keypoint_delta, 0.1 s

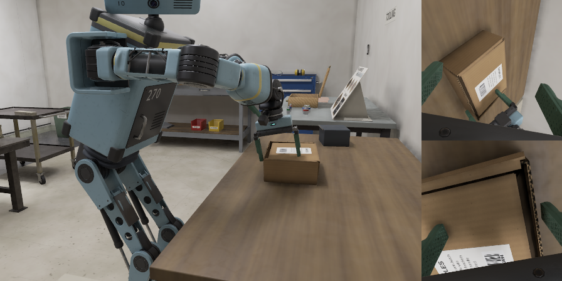R 219 304 1076, 19 98 -6, -94 20 27, 110. L 224 177 1363, 56 63 -54, 46 -78 -43, 110. Base. Camera 378, 0 23 97, 100 1 0

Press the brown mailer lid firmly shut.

R501505500490506503498498500 L501500500 B500500500
